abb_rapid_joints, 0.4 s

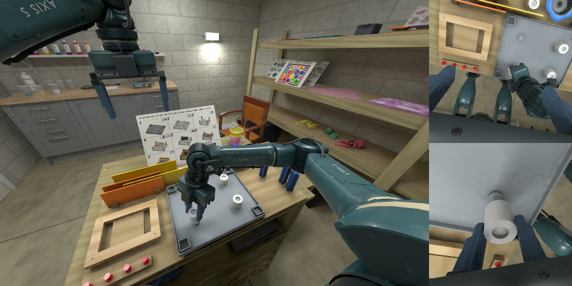R joints 73 36 -82 110 -95 85 132, 384 -77 93, -11 18 -98, -86 -51 1, 37. L joints 116 2 -81 53 -74 113 -123, 494 1 416, 0 0 -100, 0 -100 0, 110. Torso joints 408. Base. Head -23 33. Camera 112 -34 536, 77 -33 -54, -39 -92 0
T_ROB_R: MoveAbsJ [72.7,36.0,-81.9,110.3,-94.7,84.9,132.0], vmax, fine, tool0;
T_ROB_R: g_MoveTo 36.6;
T_ROB_L: MoveAbsJ [116.1,1.8,-80.9,53.2,-73.7,112.9,-123.2], vmax, fine, tool0;
T_ROB_L: g_MoveTo 110.0;
Set_torso [407.6];
Set_base [0.0,0.0,0.0];
Set_head [-22.9,32.8];

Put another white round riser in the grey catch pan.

T_ROB_R: MoveAbsJ [72.2,35.1,-82.3,110.1,-95.6,84.3,132.6], vmax, fine, tool0;
T_ROB_R: g_MoveTo 23.5;
Set_base [-0.1,-0.1,0.0];
